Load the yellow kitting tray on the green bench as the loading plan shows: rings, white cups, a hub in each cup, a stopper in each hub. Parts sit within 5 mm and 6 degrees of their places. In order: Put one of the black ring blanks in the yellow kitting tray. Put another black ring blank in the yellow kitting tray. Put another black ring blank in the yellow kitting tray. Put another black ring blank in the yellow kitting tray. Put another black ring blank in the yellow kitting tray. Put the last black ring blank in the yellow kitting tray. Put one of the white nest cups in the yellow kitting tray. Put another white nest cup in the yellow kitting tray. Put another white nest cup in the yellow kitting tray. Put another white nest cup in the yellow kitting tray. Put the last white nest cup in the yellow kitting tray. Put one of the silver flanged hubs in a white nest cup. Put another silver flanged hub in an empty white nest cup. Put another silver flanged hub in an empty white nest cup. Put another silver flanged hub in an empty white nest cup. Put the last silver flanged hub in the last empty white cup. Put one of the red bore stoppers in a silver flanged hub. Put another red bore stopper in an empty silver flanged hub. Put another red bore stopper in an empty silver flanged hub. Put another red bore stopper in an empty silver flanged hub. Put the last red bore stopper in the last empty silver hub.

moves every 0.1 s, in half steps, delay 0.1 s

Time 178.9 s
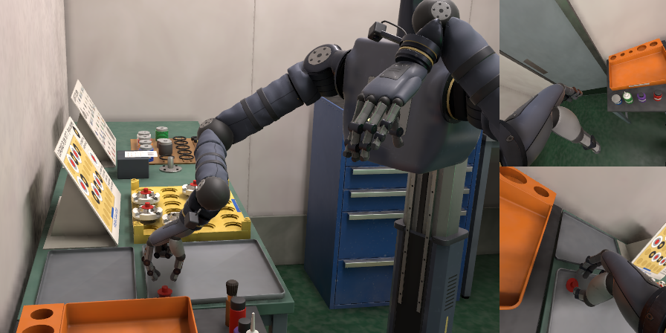C517 R459665581501600500402501519025t515527624i524567626m506567625r490541566l479539560e482602657 L553565501500600500576500565096t515512623i521394624m504394625r487393622l472396602e624571489

R499528502t500503500i500495500m500496500
R500518500t500504500i500494500m500495500
R500508500t500504500i500494500m500495500
Rt500504500i499494500m500495500
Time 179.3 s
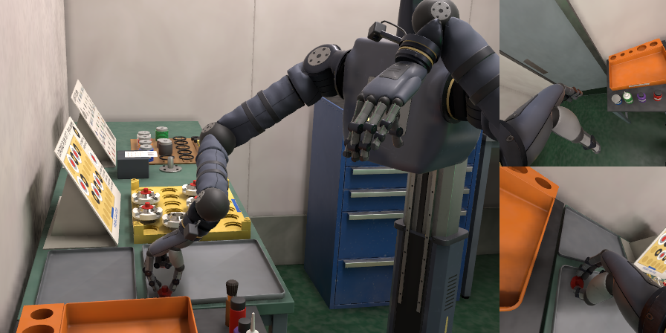C517 R459670581500600500402501519018t515530624i524562626m506563625r490541566l479539560e483604656 L553565501500600500576500565096t515512623i521394624m504394625r487393622l472396602e624571489

Rt500503500i499494500m500495500
Rt500504500i500494500m500495500
Rt500504500i500494500m500495500
R500500500502500501500t500499500i500494499m500497500
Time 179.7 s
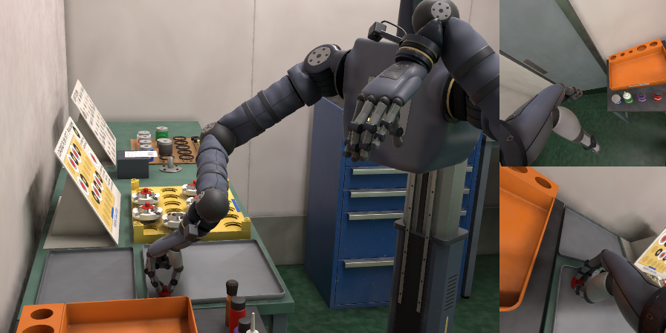C517 R459670581500600500402500519009t515533624i524555626m506558626r490541566l479539560e484604656 L553565501500600500576500565096t515512623i521394624m504394625r487393622l472396602e624571489

R500498500t500504499i499497499m500498499r500500499l500500499
R501486503t501508497i499498498m500498498r500500497l500500497
R501472509t501508498i499500499e490484513
R498468536i500498499m500497499r500500497l500500497e487478538
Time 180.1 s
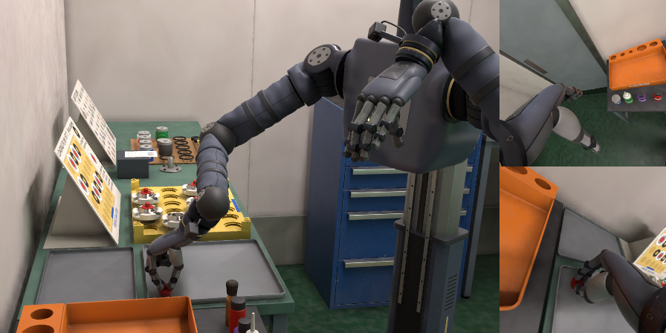C517 R459668582500600500402500519006t515534624i524554625m506557625r490541564l479539558e483604656 L553565501500600500576500565096t515512623i521394624m504394625r487393622l472396602e624571489

R499472566t500505499i500496499r500500497e488476566
R499476588i499496499l500501498e493472586
R497476598m500496498r499501498e498464594
R496478600t500507498m500496498r499501498l500501498e504458597
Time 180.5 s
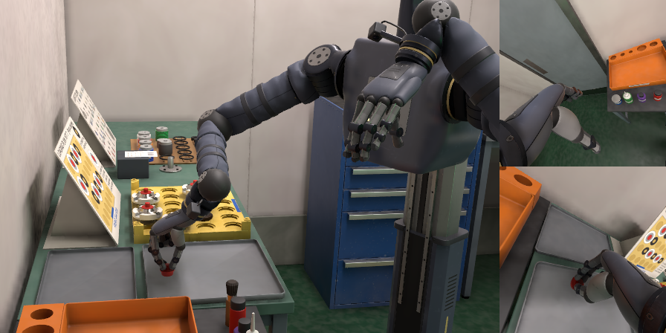C517 R458662597500600500402500519006t516534624i524553625m506557626r490541561l479540555e481599669 L553565501500600500576500565096t515512623i521394624m504394625r487393622l472396602e624571489

R496480600e508452596
R496480600500500500500e512446593
R496480600r500501499
R498480601
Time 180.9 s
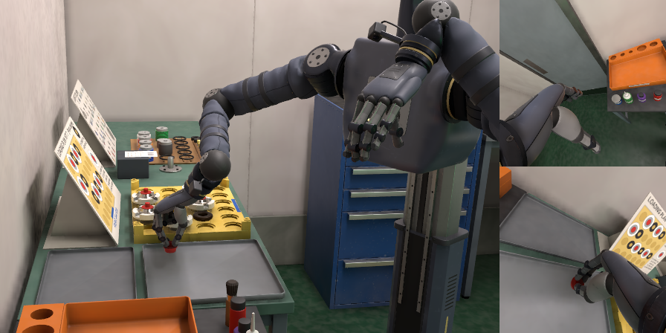C517 R458657619500600500402500519006t516534624i524553625m506556625r490541559l478541553e483588690 L553565501500600500576500565096t515512623i521394624m504394625r487393622l472396602e624571489

R498480601
R498482601
R496482600
R496482600
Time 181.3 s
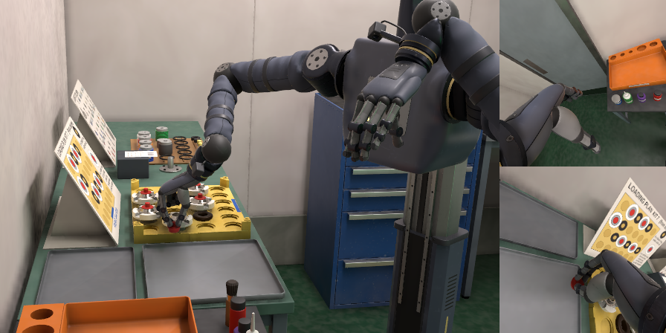C517 R457653641500600500402500519006t516534624i524553625m506557625r490542559l478541553e489573708 L553565501500600500576500565096t515512623i521394624m504394625r487393622l472396602e624571489

R496482600
R498484596
R498488590
R497496572
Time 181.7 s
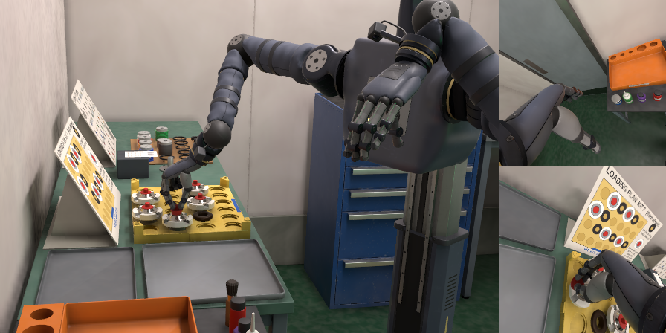C517 R456649663500600500402500519006t516534624i524553625m506557625r490542559l478541553e498554719 L553565501500600500576500565096t515512623i521394624m504394625r487393622l472396602e624571489

R498502553
R498502527
R499500508
hold
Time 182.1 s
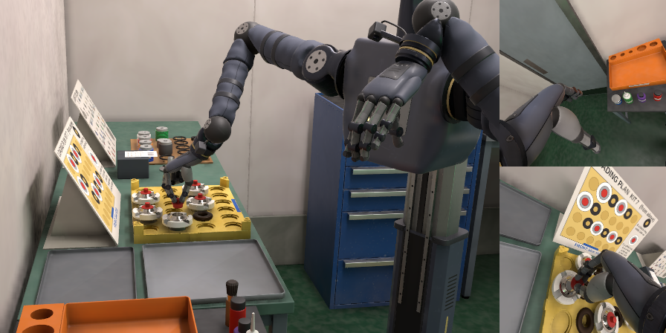C517 R456649672500600500402500519006t516534624i524553625m506557625r490542559l478541553e502545721 L553565501500600500576500565096t515512623i521394624m504394625r487393622l472396602e624571489

Rt499507498
R500502500m500496498r500500499
R500516500494500504500
R497532501489500506500t500507498l500500499
R500532500m499495498
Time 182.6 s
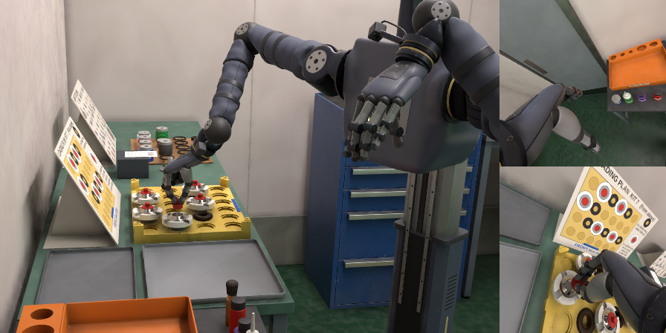C517 R456651672499600498402499519006t515534624i524553625m507557625r490542558l478541553e502546721 L553565501500600500576500565096t515512623i521394624m504394625r487393622l472396602e624571489

R500526500497500501500
R500518500
R500510500t500506499m500497499
Rt500502500i500499500m500499500
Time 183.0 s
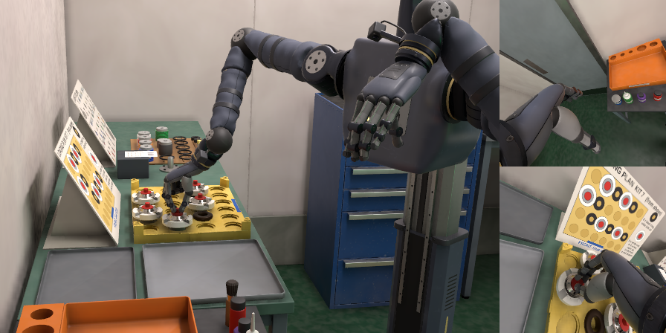C517 R456657672497600495402498519006t515534624i524553625m506556625r490542558l478541552e500549720 L553565501500600500576500565096t515512623i521394624m504394625r487393622l472396602e624571489

R500498500t500499500i500501500m500501500
R500492500t500498500i500502500m500502500
R500488500t500497500i500504500m500503500
R500476500t500496500i500505500m500504500
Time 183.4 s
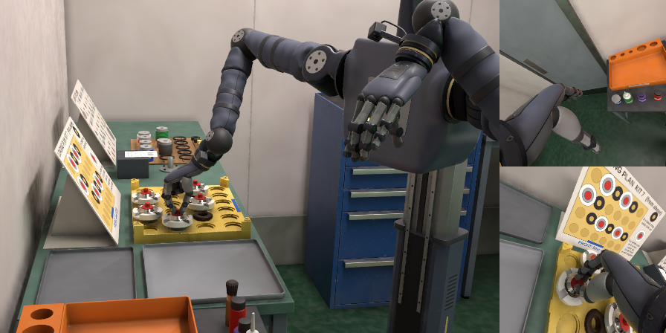C517 R456657672497600495402498519009t515533624i524554626m506558626r490542558l478541552e500549720 L553565501500600500576500565096t515512623i521394624m504394625r487393622l472396602e624571489

R502464501t500494500i500511500m500508500r500498503l500499503
R514450497t500496500r500499505l501499504
R526440495t500500499i500505500m501503500l500499502
R532434496t500493500i500509500m501508500r500500503l500500502e537452515
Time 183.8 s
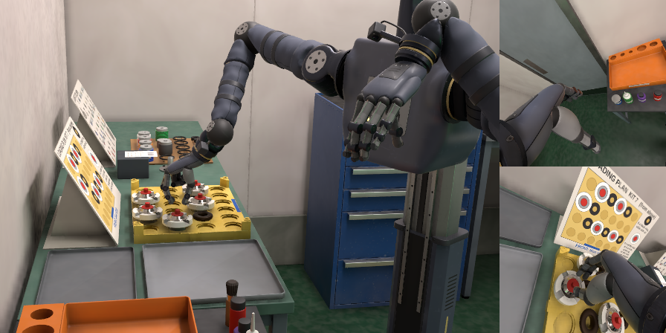C517 R457649672497600495402498519023t515527624i524564626m506565626r490541561l478540555e503543722 L553565501500600500576500565096t515512623i521394624m504394625r487393622l472396602e624571489

R535436495t500484500i500516500m500516500r500500502l500500502
R532448496t500477501i500523500m500523500r500500502
R526464495t500481500i500518500m500518500r500500502l501500502
R512482496
